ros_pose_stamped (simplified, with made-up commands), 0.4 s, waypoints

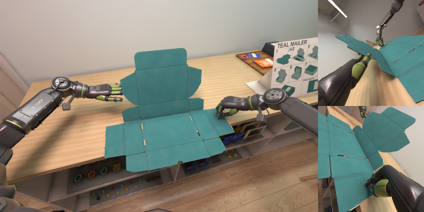R 581 -187 866, 7 17 -98, 38 91 18, 0, tips 14 51 121, 24 49 125, 4 50 124, -12 51 122, -28 53 109. L 512 304 913, 19 -41 -89, -37 81 -46, 30, tips 55 -103 75, 26 -143 97, 5 -153 102, -18 -145 97, -40 -123 85. Base. Head 12 46. Camera 101 17 1381, 68 14 -72, 20 -98 0
right_pose: {position: {x: 0.5813, y: -0.1866, z: 0.8660}, orientation: {x: 0.194, y: 0.977, z: 0.090, w: 0.017}}
right_gripper: {position: 0.0000}
right_thumb: {thumb_x: 0.0144, thumb_y: 0.0510, thumb_z: 0.1211}
right_index: {index_x: 0.0239, index_y: 0.0485, index_z: 0.1248}
right_middle: {middle_x: 0.0038, middle_y: 0.0498, middle_z: 0.1241}
right_ring: {ring_x: -0.0121, ring_y: 0.0510, ring_z: 0.1216}
right_little: {little_x: -0.0275, little_y: 0.0530, little_z: 0.1090}
left_pose: {position: {x: 0.5123, y: 0.3036, z: 0.9134}, orientation: {x: -0.209, y: 0.949, z: -0.229, w: 0.052}}
left_gripper: {position: 0.0298}
left_thumb: {thumb_x: 0.0553, thumb_y: -0.1035, thumb_z: 0.0748}
left_index: {index_x: 0.0264, index_y: -0.1431, index_z: 0.0971}
left_middle: {middle_x: 0.0046, middle_y: -0.1534, middle_z: 0.1020}
left_ring: {ring_x: -0.0176, ring_y: -0.1448, ring_z: 0.0973}
left_little: {little_x: -0.0396, little_y: -0.1228, little_z: 0.0853}
base: {forward: 0.0000, left: 0.0000, turn_left: 0.000}
head: {pan: 0.201, tilt: 0.801}

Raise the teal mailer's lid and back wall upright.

right_pose: {position: {x: 0.5811, y: -0.1873, z: 0.8620}, orientation: {x: 0.195, y: 0.977, z: 0.087, w: 0.017}}
right_thumb: {thumb_x: 0.0189, thumb_y: 0.0717, thumb_z: 0.1092}
right_index: {index_x: 0.0191, index_y: 0.0340, index_z: 0.1172}
right_middle: {middle_x: 0.0050, middle_y: 0.0434, middle_z: 0.1203}
right_ring: {ring_x: -0.0121, ring_y: 0.0509, ring_z: 0.1216}
right_little: {little_x: -0.0271, little_y: 0.0537, little_z: 0.1089}
left_pose: {position: {x: 0.4738, y: 0.2913, z: 0.9223}, orientation: {x: -0.206, y: 0.952, z: -0.222, w: 0.048}}
left_gripper: {position: 0.0303}
left_thumb: {thumb_x: 0.0553, thumb_y: -0.1034, thumb_z: 0.0749}
left_index: {index_x: 0.0276, index_y: -0.1440, index_z: 0.0963}
left_middle: {middle_x: 0.0046, middle_y: -0.1534, middle_z: 0.1015}
left_ring: {ring_x: -0.0180, ring_y: -0.1456, ring_z: 0.0969}
left_little: {little_x: -0.0397, little_y: -0.1227, little_z: 0.0853}
base: {forward: 0.0001, left: -0.0001, turn_left: 0.000}
head: {pan: 0.200, tilt: 0.800}
